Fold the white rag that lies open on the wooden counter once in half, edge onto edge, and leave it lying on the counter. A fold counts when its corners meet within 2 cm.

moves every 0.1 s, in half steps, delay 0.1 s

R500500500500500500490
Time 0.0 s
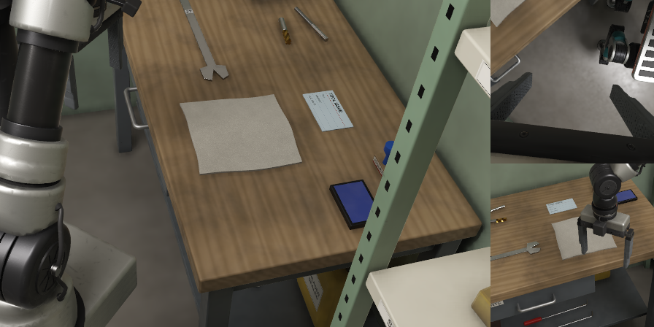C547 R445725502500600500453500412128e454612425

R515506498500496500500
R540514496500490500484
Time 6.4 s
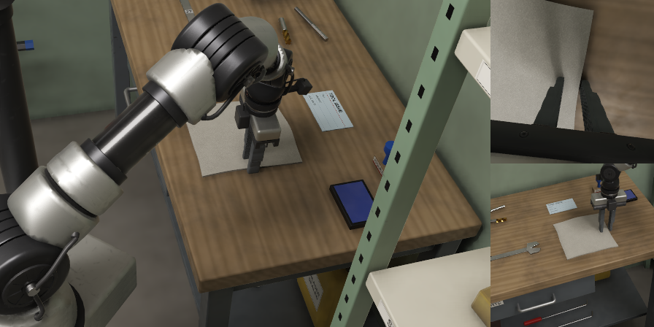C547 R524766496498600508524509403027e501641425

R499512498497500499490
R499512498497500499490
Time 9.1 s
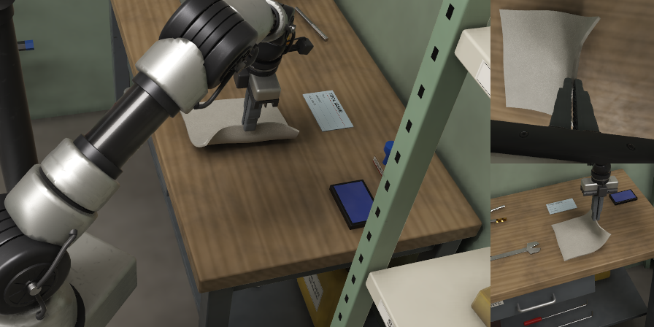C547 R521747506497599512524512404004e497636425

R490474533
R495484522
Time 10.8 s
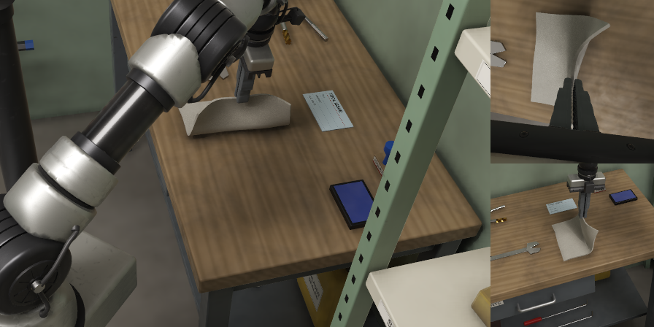C547 R516741521495599515527516405004e494641432

R482528564511500502500
R485536555
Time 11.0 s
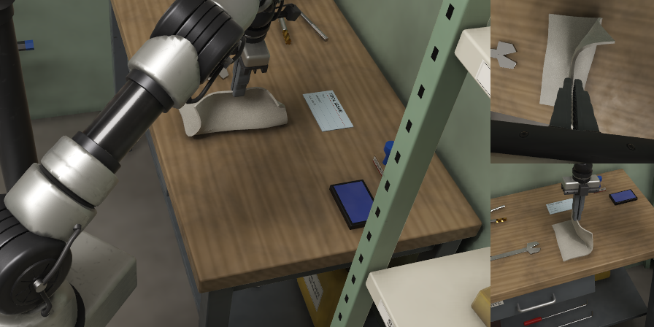C547 R514742526495598517527518406004e493642434

R487540546508500502500
R489542535
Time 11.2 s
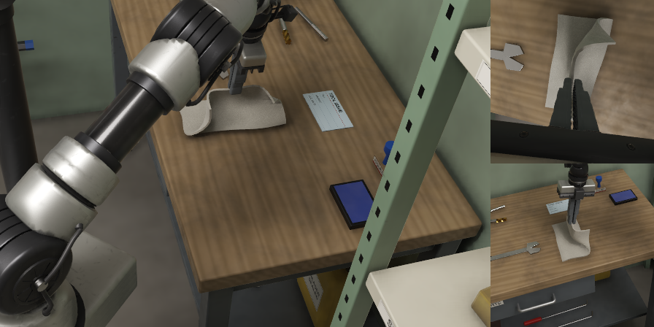C547 R513747531494598519527520406004e493648438

R494538528506500501500
R494528520
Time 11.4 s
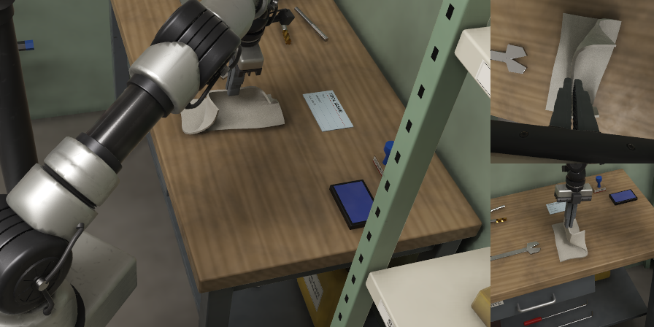C547 R512749533494598521527522406004e493650439

R498520511
R499510506
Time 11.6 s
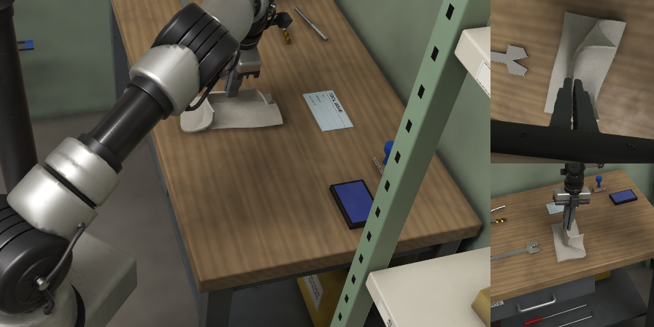C547 R512752535493597521527522406004e493653441

R498506501502500499500
hold
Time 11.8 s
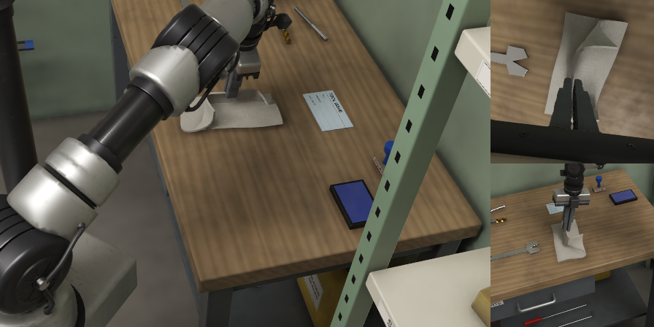C547 R512753535494597522527523406004e493653441

R500500500
hold
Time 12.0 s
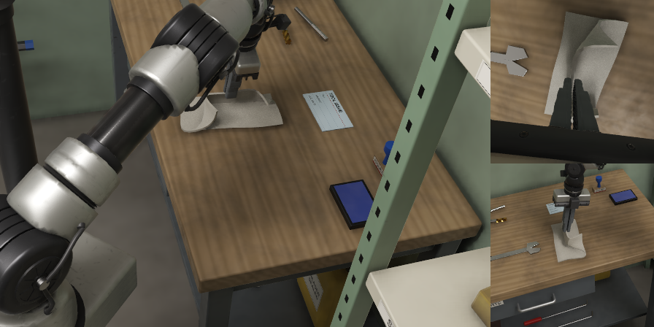C547 R511753535494597522527523406004e493653441

hold
hold
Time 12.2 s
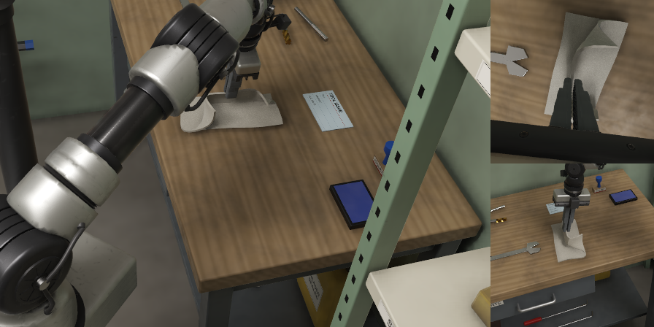C547 R512753535494597522527523406004e493653441

hold
R500500500500500500540
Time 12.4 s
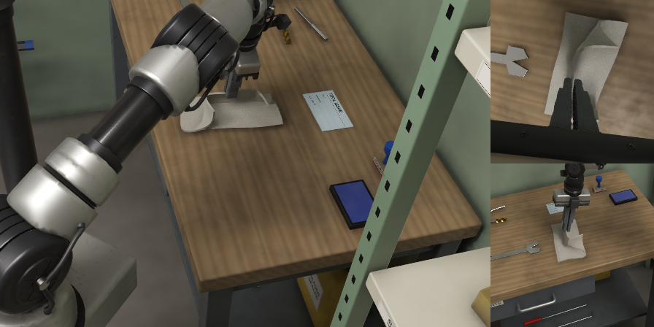C547 R512753535494597522527523406004e493653441

R500500500500500500540
R500500500500500500537
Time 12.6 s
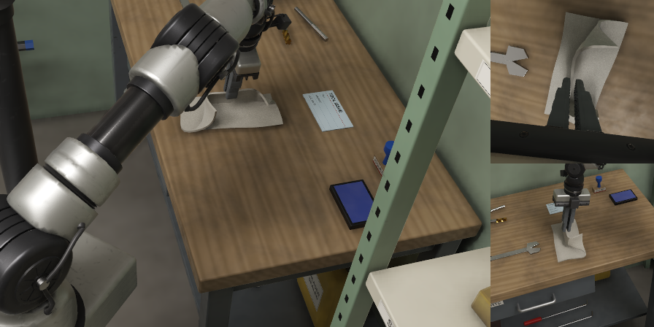C547 R512753535494597522527523406018e493653441

hold
hold
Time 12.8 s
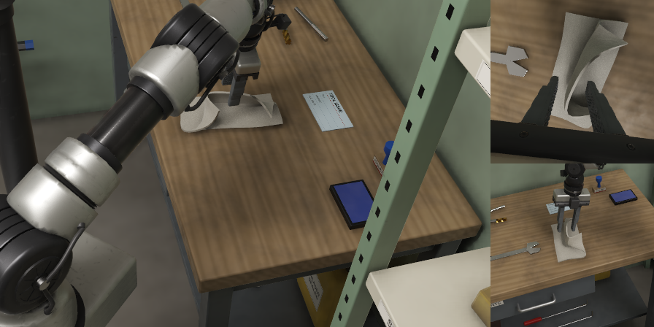C547 R512753535494597522527523406045e493653441

R500498493
R503494486
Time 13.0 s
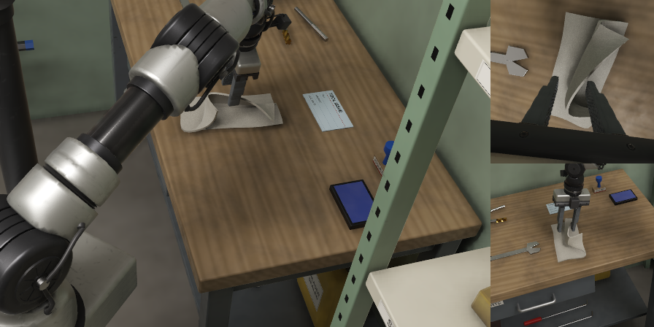C547 R512753535494597522527523406045e493653441

R503494486
hold
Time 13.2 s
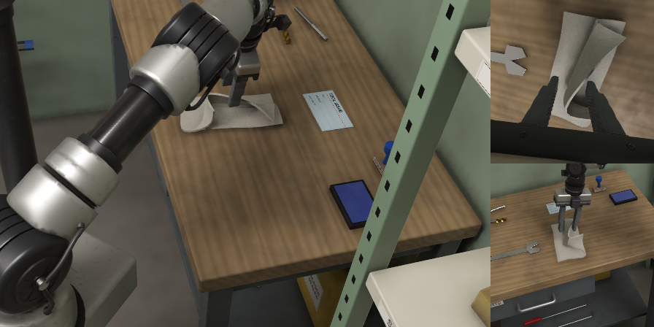C547 R512752534494597522527523406045e493651439

hold
hold
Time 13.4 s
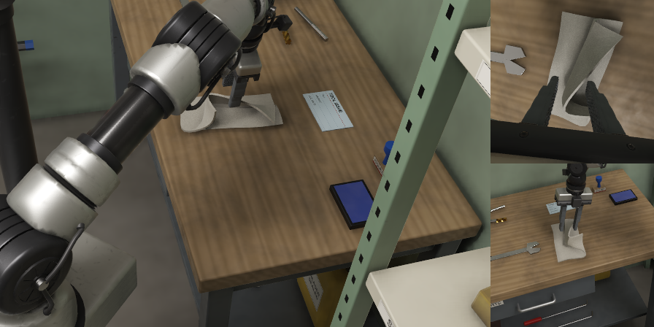C547 R512752533494597522527523406045e493651439

hold
hold
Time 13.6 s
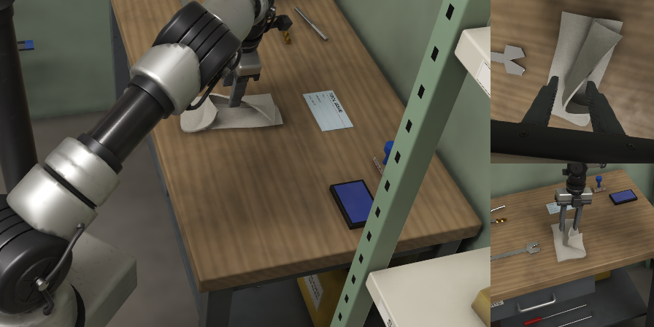C547 R512752533494597522527523406045e493651439

R499508503500512500500
R499514503500520500500
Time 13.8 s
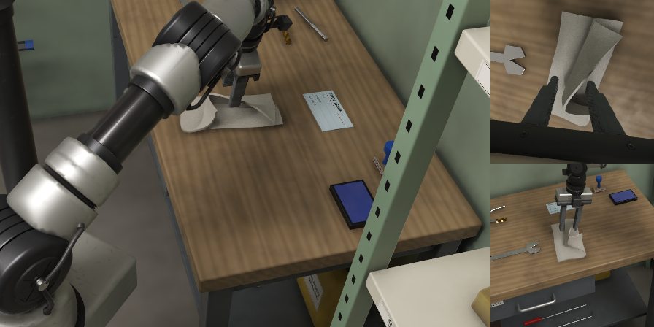C547 R512752533494597522527523406045e493651439

R498520504498520501500
R499520503
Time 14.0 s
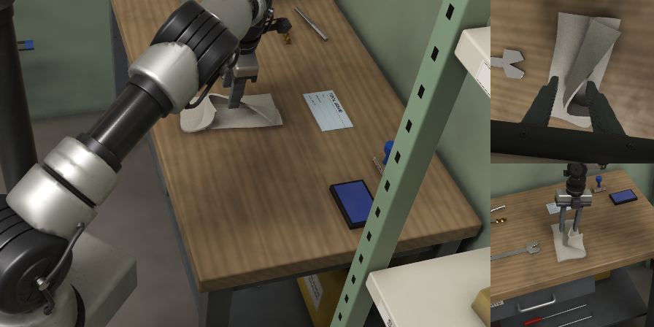C547 R512753534495597522520523405045e493651440

R499516503
hold
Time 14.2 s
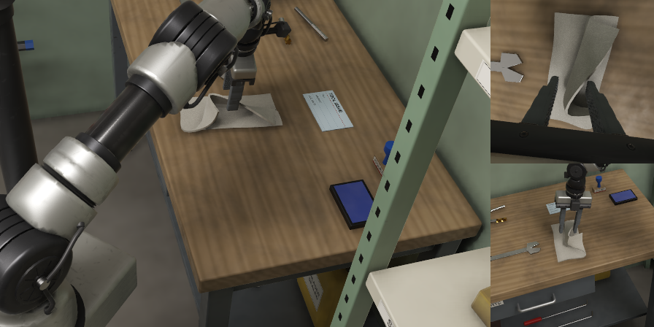C547 R512756534496598522517522404045e492652441

hold
R500500500502500499460
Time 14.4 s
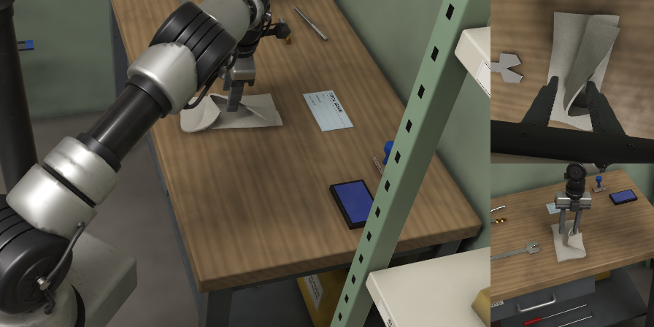C547 R512756534496598522517522404045e492652441

R500500500500500500460
R500500500500500500465
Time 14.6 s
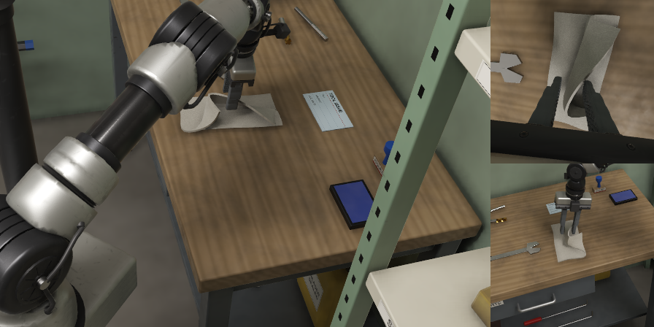C547 R512756534496597522517522404014e492652441

hold
hold
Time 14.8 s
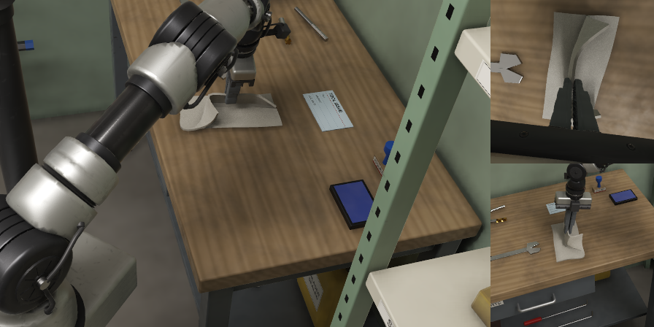C547 R512756534496597522517522404004e492652441

hold
R500498500
R500492500
R501482497
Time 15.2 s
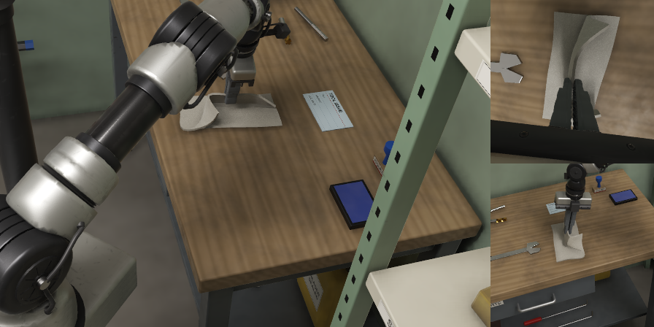C547 R512756534496597522517522404004e492652441

R501468494
R504456488497500499500
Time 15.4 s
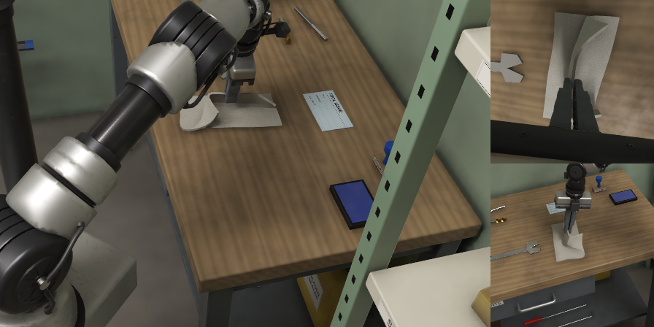C547 R512754534496597522517522404004e492650440

R504452476493500500500
R506452465490500499500e500470481
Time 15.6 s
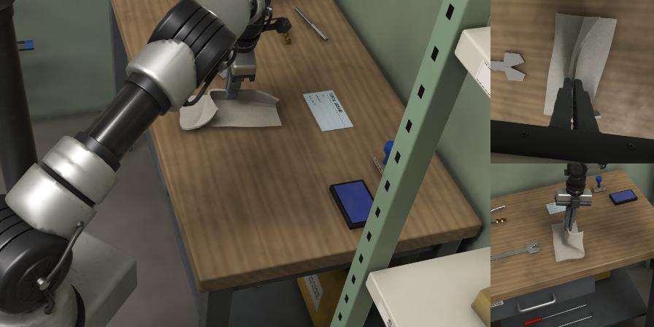C547 R512751533496598522517522404004e492649440

R510456449487500499500e503464475
R513462435487500499500
